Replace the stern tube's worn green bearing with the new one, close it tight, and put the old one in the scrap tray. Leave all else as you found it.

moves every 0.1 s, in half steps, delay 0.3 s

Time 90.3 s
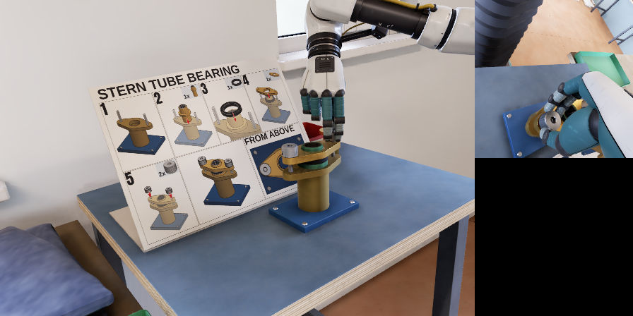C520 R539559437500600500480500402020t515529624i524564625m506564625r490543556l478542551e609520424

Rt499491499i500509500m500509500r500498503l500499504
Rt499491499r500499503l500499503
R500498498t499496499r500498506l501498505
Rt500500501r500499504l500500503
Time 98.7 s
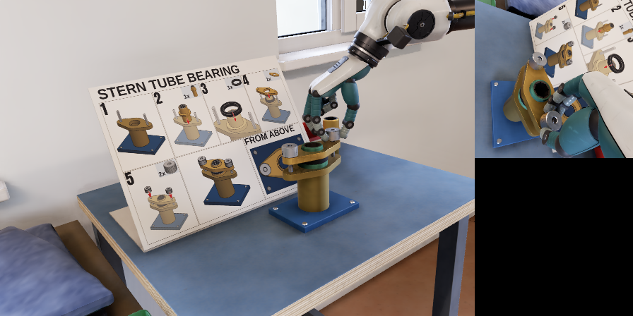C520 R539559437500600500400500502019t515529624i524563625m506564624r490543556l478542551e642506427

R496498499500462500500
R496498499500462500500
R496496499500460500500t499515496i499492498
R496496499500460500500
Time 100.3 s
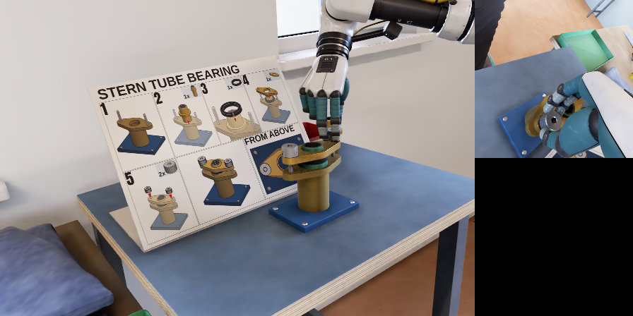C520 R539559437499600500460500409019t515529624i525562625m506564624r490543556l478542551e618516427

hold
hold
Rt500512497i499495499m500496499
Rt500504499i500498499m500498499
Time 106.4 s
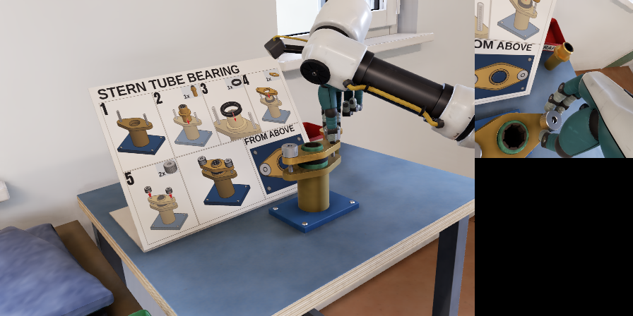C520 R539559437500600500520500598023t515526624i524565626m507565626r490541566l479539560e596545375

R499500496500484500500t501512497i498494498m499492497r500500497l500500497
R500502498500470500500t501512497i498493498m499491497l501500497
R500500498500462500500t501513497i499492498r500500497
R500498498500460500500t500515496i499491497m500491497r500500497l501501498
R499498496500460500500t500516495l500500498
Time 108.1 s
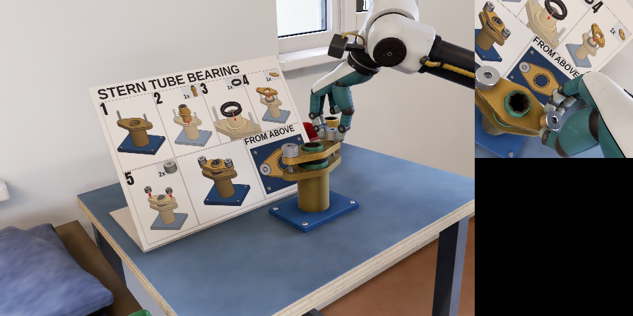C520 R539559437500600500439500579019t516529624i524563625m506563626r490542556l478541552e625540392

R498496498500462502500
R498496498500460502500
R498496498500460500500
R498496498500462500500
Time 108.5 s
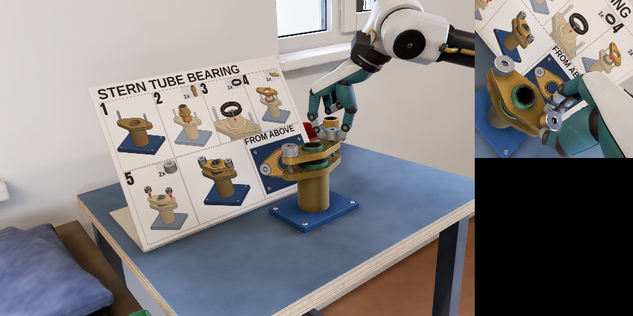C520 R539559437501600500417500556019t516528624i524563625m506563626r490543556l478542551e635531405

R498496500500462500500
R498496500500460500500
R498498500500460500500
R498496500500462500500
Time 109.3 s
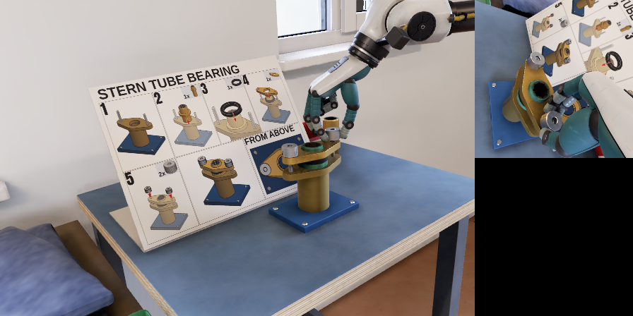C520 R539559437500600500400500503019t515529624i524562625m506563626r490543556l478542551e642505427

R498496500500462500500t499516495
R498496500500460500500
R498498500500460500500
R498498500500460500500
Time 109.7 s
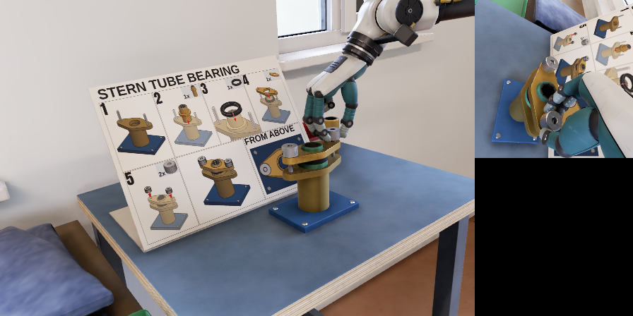C520 R539559437500600500403500474019t515528624i524562625m506563626r490543556l478542551e640500432

R498496500500460500500
R498496500500460500500
R498498500500462500500
R498498498500462500500
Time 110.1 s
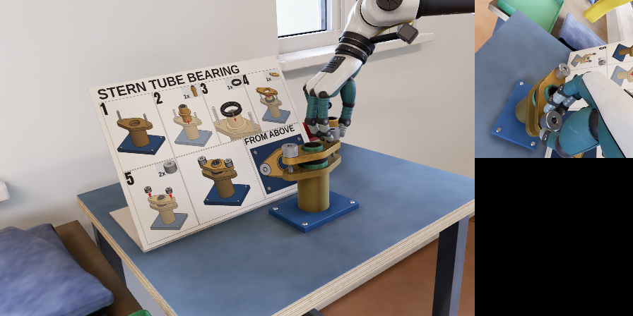C520 R539559437500600500415500448019t515528624i524562625m506563626r490543556l478542551e635504432

R498496500500460498500
R496496499500460498500
R496498499500462498500
R496496499500460500500
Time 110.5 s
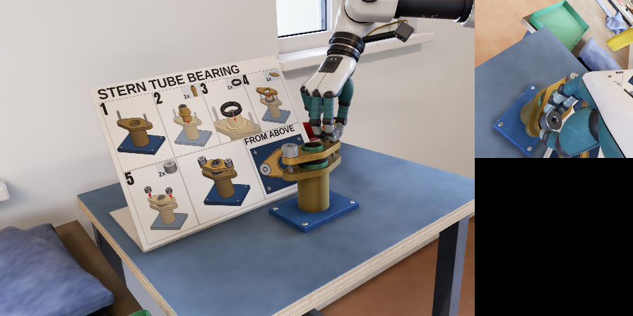C520 R539559437499600500430499429019t515528624i524562625m506563626r490543556l478542551e628510430

R496496499500460500500
R496496499502462500500
R496496497502464498500
R496496497500476498500
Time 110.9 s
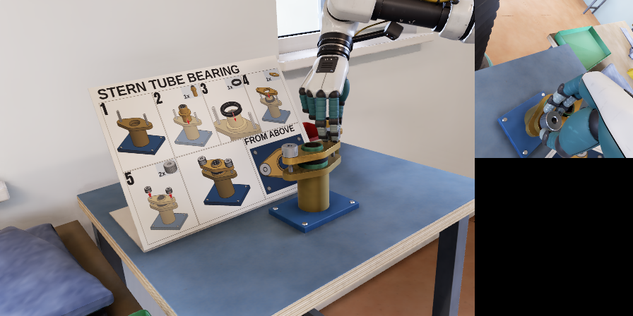C520 R539559437500600499456499410019t515528624i524562625m506563626r490543556l478542551e618517427

hold
hold
Rt498512496i499494498m500494497
Rt499504499i500498499m500498499
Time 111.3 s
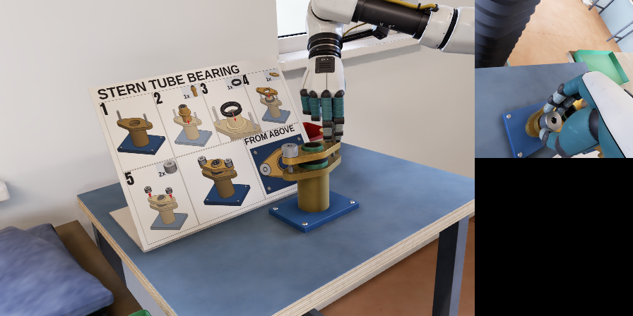C520 R539559437500600499479499402019t515528624i524562625m506563626r490543556l478542551e609520424

Rt500499500i500501500m500501500
Rt500497500i500503500m500503500
Rt500496500i500505500m500505500
Rt500491500i500512500m500511500r500500503l500498504
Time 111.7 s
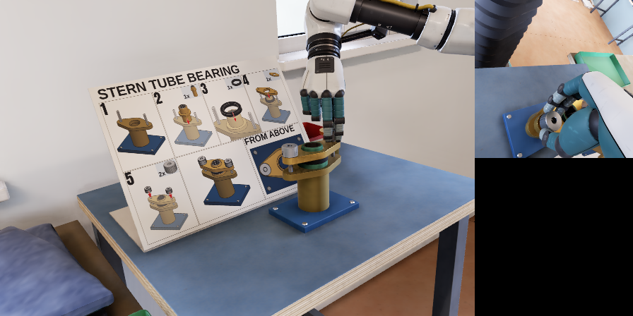C520 R539559437500600499480499402020t515527624i524563625m506563626r490543556l478542551e609520424

Rt500494500i500509500m500509500r500499504l500499503
Rt500497500m500505500r500498507l501498505
Rr500499504l501500503
Rr500500503l500500503
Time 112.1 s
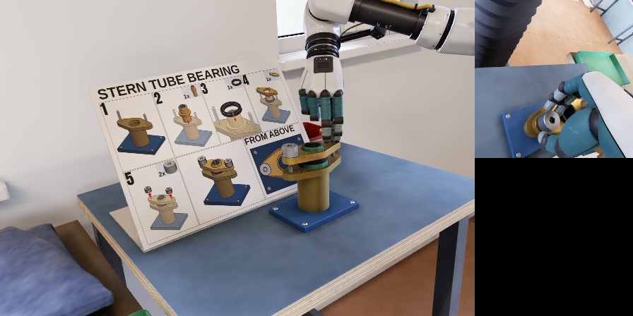C520 R539559437500600499480499402033t516522624i524570625m506570626r490543557l478541552e608521424

Rr500500502l500500502
Rr500500502
Rr500500502l501500501
Rl501500501
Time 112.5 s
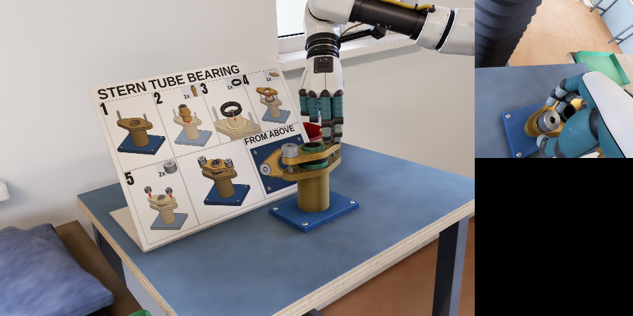C520 R539559437500600499480499402041t515519624i524575625m506575626r490541563l478540557e609521424

Rr500499501
R500498498502504500500r500499501l500499501
R500498498502524500500
R502496498500544500500
R502496498500554500500
R502496498500558500500
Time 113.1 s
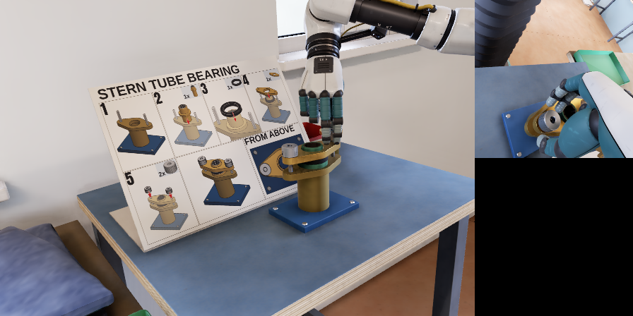C520 R539559437500600500477500403041t515519624i524575625m506575626r490540566l479539559e609520424

R500498498500558502500
R499498496500558502500
R499498496500558500500
R498498498502558500500
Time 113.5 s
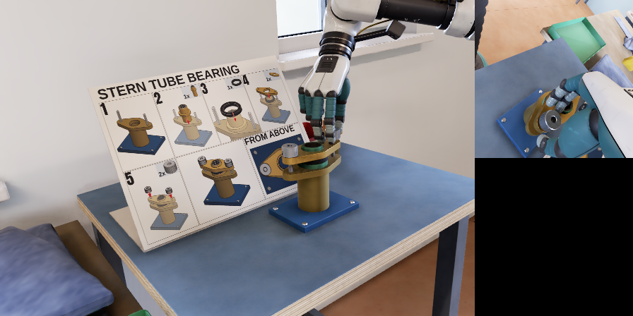C520 R539559437501600500441501419041t515519624i524575625m506575626r490540566l479539559e622515428

R498498498502558500500
R498498498500558502500
R499498496500556502500
R499498496500556500500
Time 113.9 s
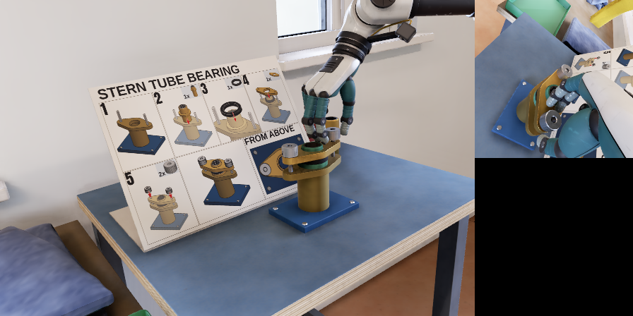C520 R539559437501600500413501450041t515519624i524575625m506575626r490540566l479539559e634505431

R498496498500558500500
R498496498500558500500
R496498497500558500500
R496500497500558500500
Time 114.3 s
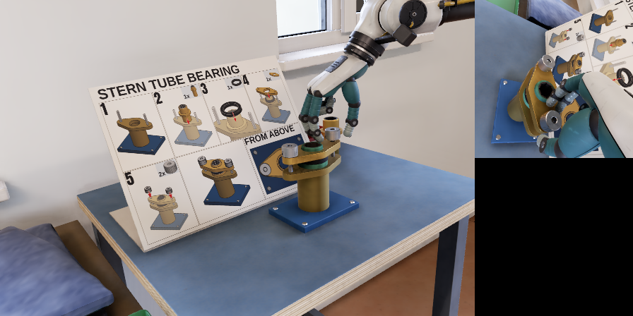C520 R539559437500600500401500489041t515519624i524575625m506575626r490540566l479539559e641501431

R498498498502560500500
R498498498502558498500
R498498498500558498500
R498500500500556498500
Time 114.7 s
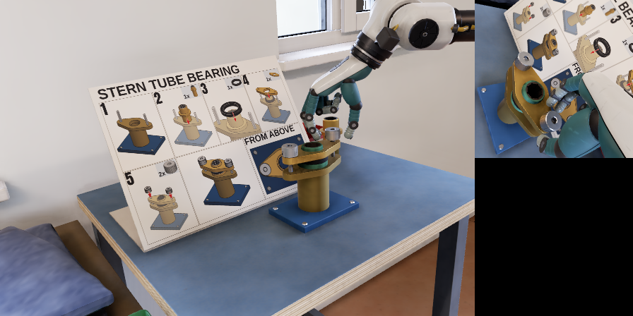C520 R539559437500600499403500526041t515519624i524575625m506575626r490540566l479539559e642514421

R498500500500558498500
R498500500500558498500
R496500497500556498500
R498500498500558498500
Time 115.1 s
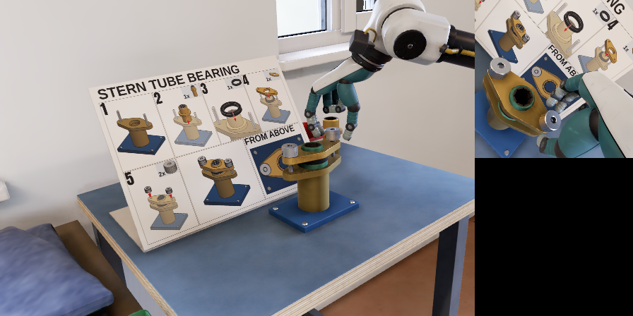C520 R539559437499600500422500563041t515519624i524575625m506575626r490540566l479539559e633533402

R499498496500558498500
R499498496500556498500
R496498497500556498500
R498498498500558498500
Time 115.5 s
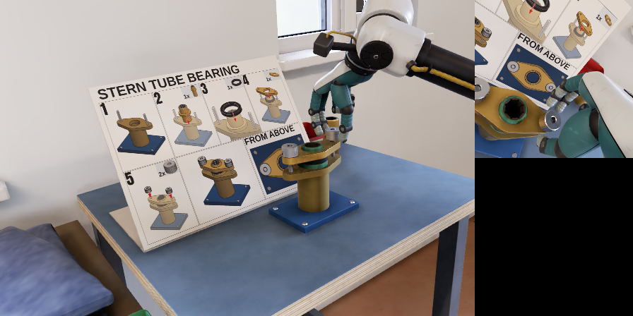C520 R539559437499600500460500592041t515519624i524575625m506575626r490540566l479539559e618543385

R498498498500558498500
R498498498500554498500
R498498498500534498500
hold
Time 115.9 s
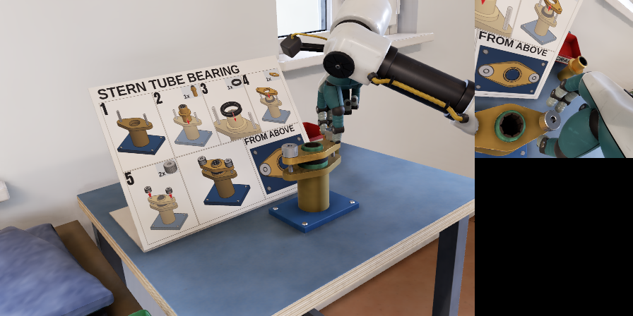C520 R539559437499600500500500600041t515519624i524575625m506575626r490540566l479539559e604545376

hold
hold
hold
R498500498t500505500i500495500m500494499
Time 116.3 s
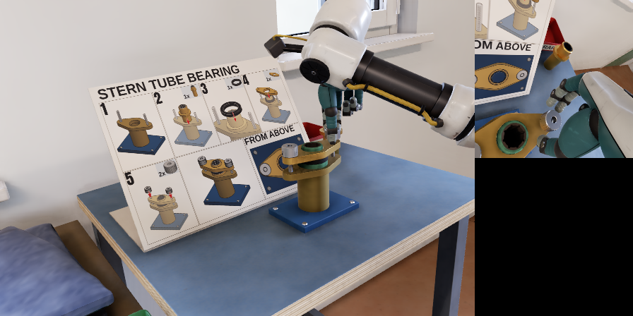C520 R539559437500600500521500598041t515519624i524575625m506575626r490540566l479539559e596545375

R498502498
R498500498i500495500m500495500
R498494498t499503500i500495500m500496500
Rt499503500i500495500m500496500
Rt500503500i499495500m500495500
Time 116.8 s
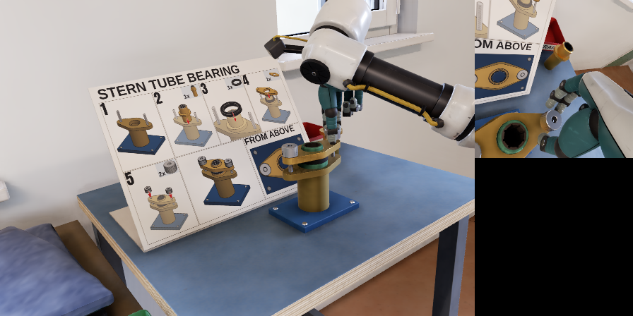C520 R539559437500600500520500598033t516522624i524571625m506570625r490540566l479539559e596545375

Rt500504500i499495500m500495500
Rt500504500i500497500m500501500
R501498496500498500500t500501500i500501500
R501500496500484500500t501505499i499497499m500496499r500500499
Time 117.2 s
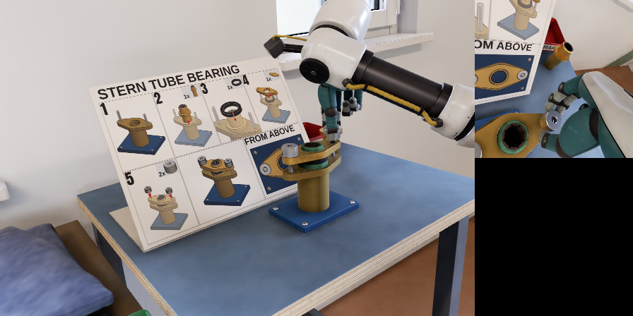C520 R539559437500600500520500598025t515525624i524566625m506566625r490540566l479539559e596544375

R501502496500470500500t501511497i499493498m500492498r500500497l501500498
R500500498500462500500i499492498
R500500498500460502500t500511497i499491498m500493498r500500497l501501497
R498500498500460500500t500513496i499491497m500492497r500500497
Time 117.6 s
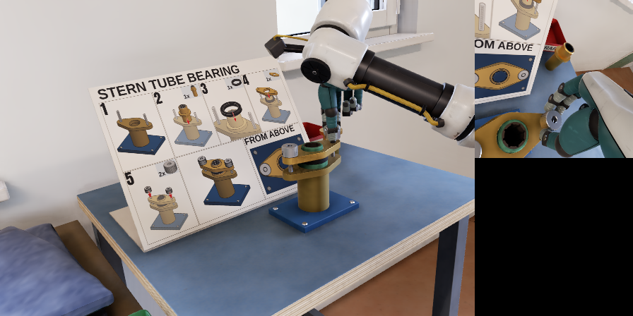C520 R539559437500600500519500598023t515528624i524565626m506566625r490540566l479539559e597545375

R498500498500460500500t500515496r500500497l501500498
R498498498500460500500r500500497l500500498
R499498496500460500500l500500498
R499498496500462500500r500501497l500500498
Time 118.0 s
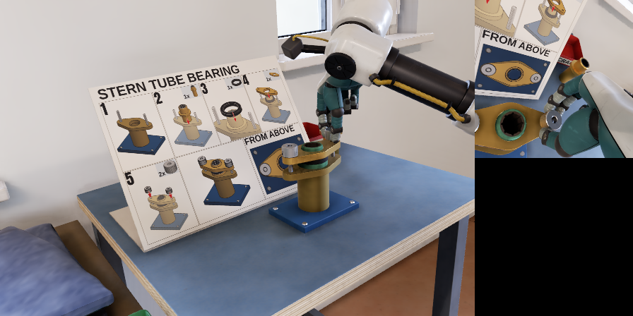C520 R539559437500600500488500599020t516529624i524563625m506564625r490540562l479540556e605545377

R498498498500462500500
R498498498500460502500r500501498l500501498
R499498496500460502500
R500498498500460500500
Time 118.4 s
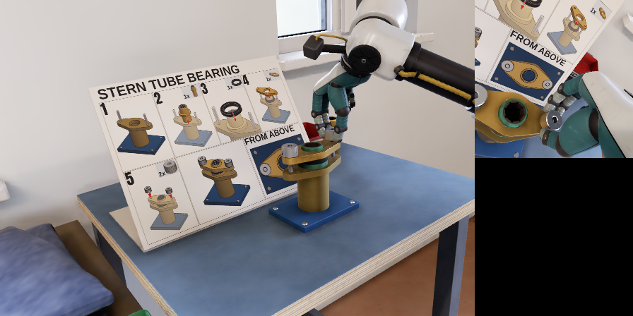C520 R539559437500600500461500592019t515529624i524563625m506564625r490540559l479540554e614544382

R500498498500462500500i498492498r499501499l500501499
R498498498500462500500
R498500498498460500500
R498500500498460500500r500502499
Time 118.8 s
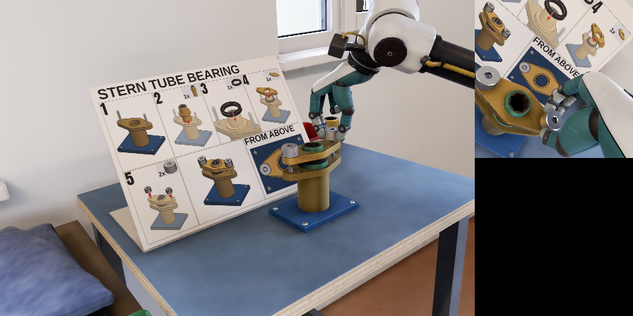C520 R539559437500600500436500577019t515529624i524563625m507564625r490541557l479541552e625540392

R498498500500462500500
R498498498500462502500
R498498498500462502500
R498498498500462500500
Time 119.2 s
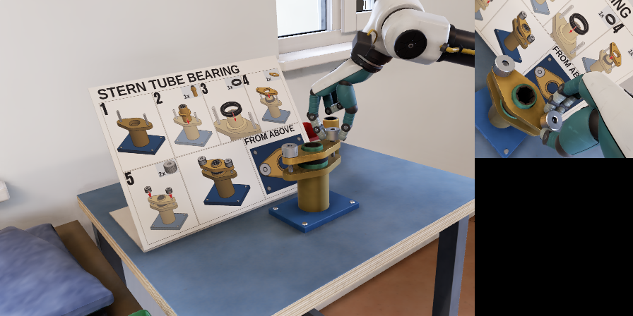C520 R539559437500600500417500556020t515529624i524563625m507564625r490542556l478541551e635530405

R498498500500460500500
R498498500500460500500
R498498498500462500500
R496498497500462500500
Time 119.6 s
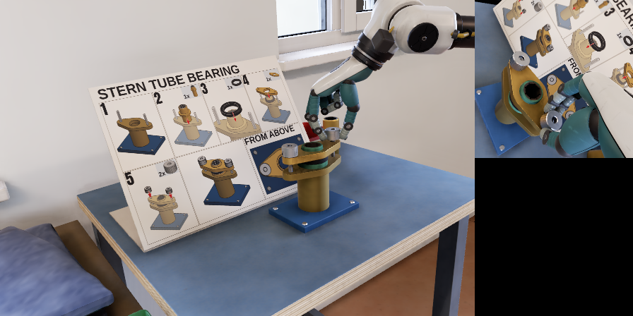C520 R539559437500600500405500531020t515529624i524563625m507564625r490543556l478541551e642517418

R496498499500460500500
R496498499500460500500
R498498500500462500500
R498498498500462500500t502516495
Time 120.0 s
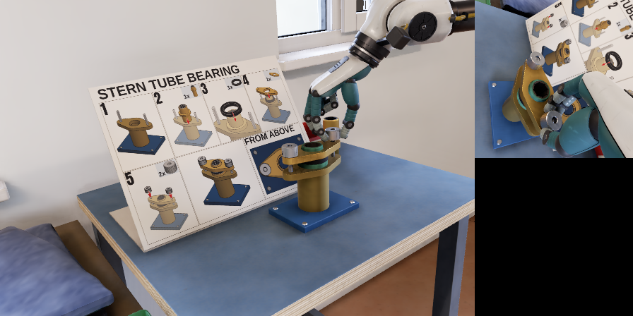C520 R539559437500600500400500503020t515529624i524563625m507564625r490543556l478541551e643505427

R498498498500462500500
R498498498500460500500
R498498498500460500500
R498498500498460500500
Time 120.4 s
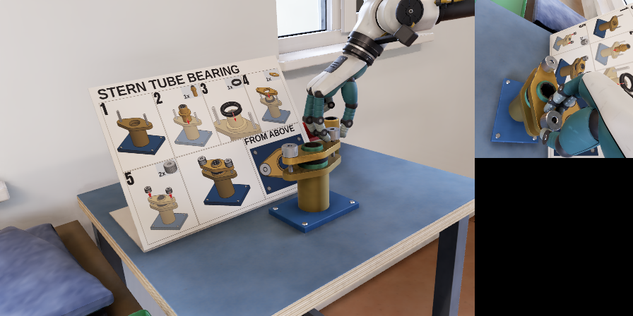C520 R539559437500600500403500474020t515529624i524563625m507564625r490543556l478541551e640500432

R498498500498460500500
R498498498500460500500
R498498498502462500500
R498496498500462500500
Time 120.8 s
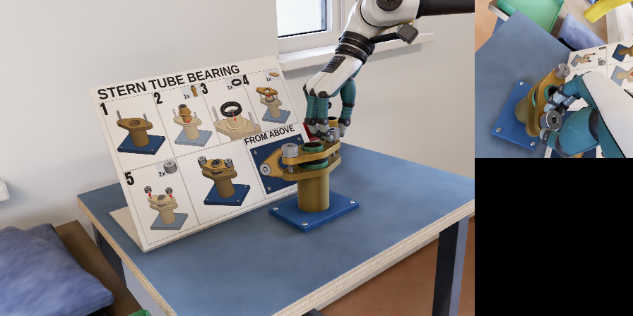C520 R539559437500600500415500448019t515529624i524563625m507564625r490543556l478541551e635504432

R498496498500462498500
R498498498500462498500
R498496498500460500500
R498496498500460500500
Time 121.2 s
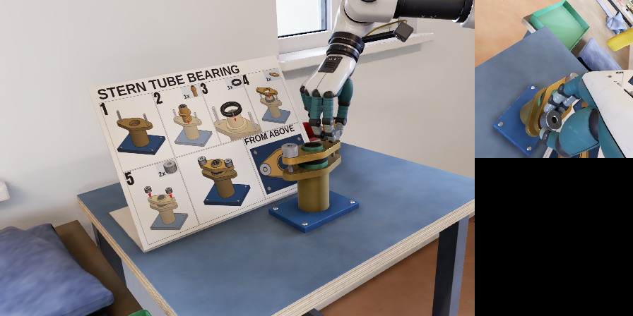C520 R539559437499600500433500426019t516529624i524563625m507564625r490543556l478541551e628510430

R498496498500462500500
R498496498502462498500
R498498498502464498500
R498498498500478500500
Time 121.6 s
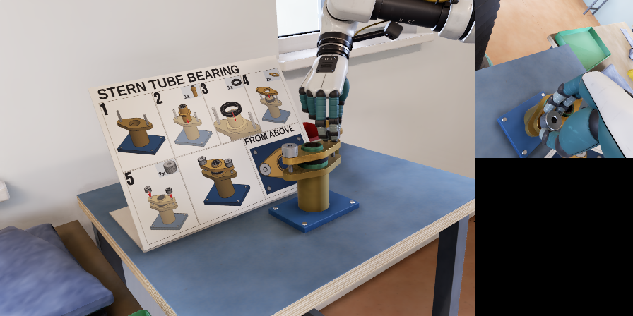C520 R539559437500600500457499410020t516529624i524563625m507564625r490543556l478541551e618517427

R498496498500492500500
hold
hold
Rt500512497i499494498m500495498
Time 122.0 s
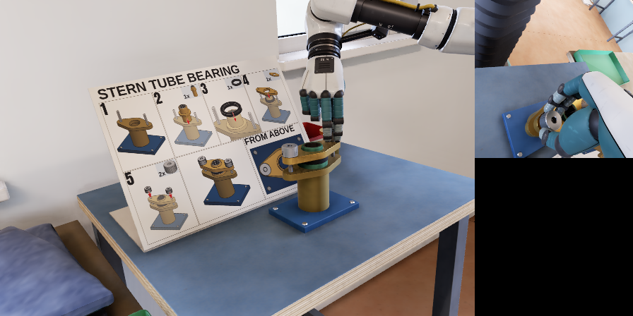C520 R539559437500600500479500402020t516528624i524563625m507563625r490543556l478541551e609520424

Rt500504499i500498499m500498499
Rt500499500i500501500m500501500
Rt500497500i500503500m500503500
Rt500496500i500505500m500505500
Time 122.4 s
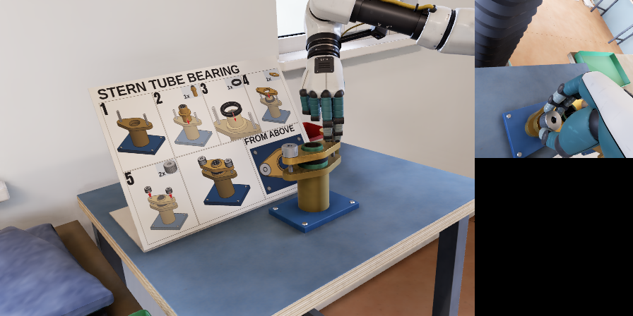C520 R539559437500600500480500402020t516528624i524563625m507563625r490543556l478541551e609521424

Rt499491500i500511500m500510500r500498504l500500503
Rt499494500i500509500m500508500l500499503
Rt499497500i500505500r500498507l501498506
Rr500500504l500499503
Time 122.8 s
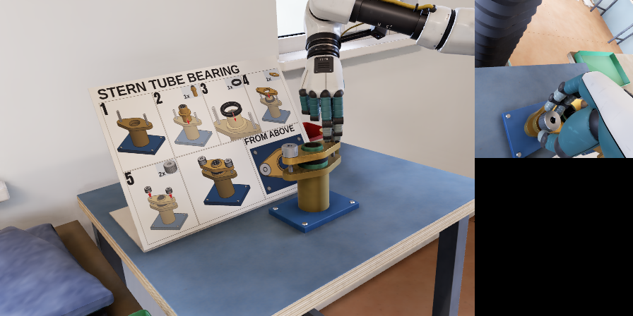C520 R539559437500600500480500402027t516525624i524566625m507567625r490543556l478541551e609520424

Rr500500504l500500503
Rl500500502
Rr500500502
hold
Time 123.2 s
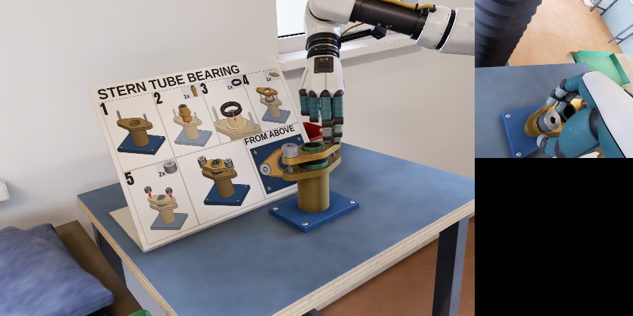C520 R539559437500600500479500402040t515519624i524575625m507574625r490541563l478540557e609520424

Rr500499501l501500501
Rr500499501
R500498498500504500500
R500498498500524500500l500499501
R500496498500544500500
R503496496500556500500
R503496496500558500500
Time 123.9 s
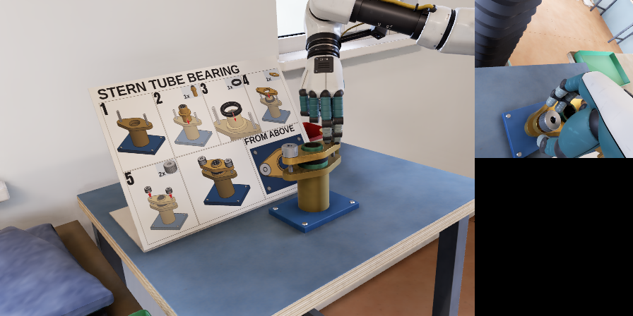C520 R539559437500600500478500402040t515519624i524575625m507574625r490540566l479540559e609520424

R501498496500558500500
R498498498500558500500
R498498498502558500500
R498496498502558502500
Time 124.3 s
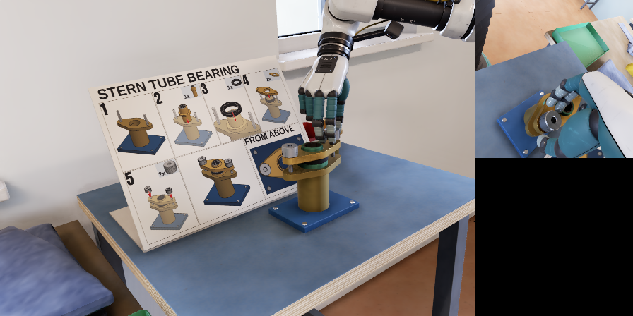C520 R539559437501600500445500416040t515519624i524575625m507575625r490540566l479539560e622514428

R500496498500558502500
R500498498500556502500
R498500498500556500500
R496498497500558500500
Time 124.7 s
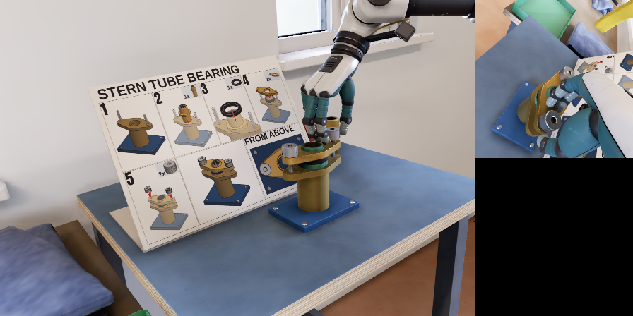C520 R539559437501600500416501446040t515519624i524575625m507575625r490540566l479539560e634505432

R496498497500558500500
R498498498500558500500
R498498498500558500500
R498498498502558500500
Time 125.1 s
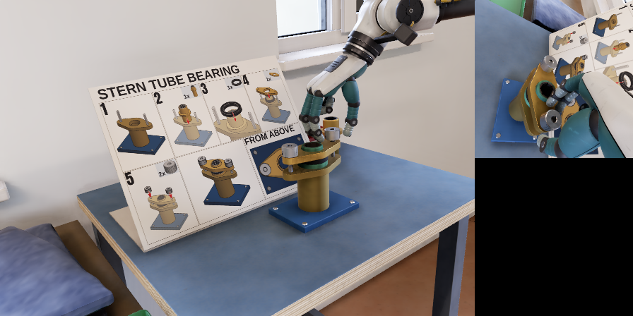C520 R539559437500600500401500484040t515519624i524575625m507575625r490540566l479539560e641500431

R498498498502558500500
R498500498500558500500
R496500497500558498500
R496500497500558498500
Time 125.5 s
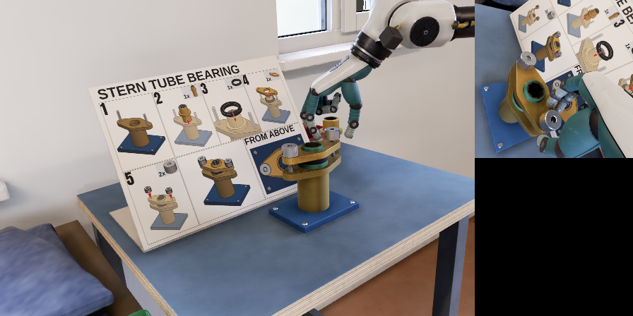C520 R539559437500600499402500521040t515519624i524575625m507575625r490540566l479539560e642513421

R496500497500558498500
R498500500500558498500
R498498498500558498500
R498498498501558496500
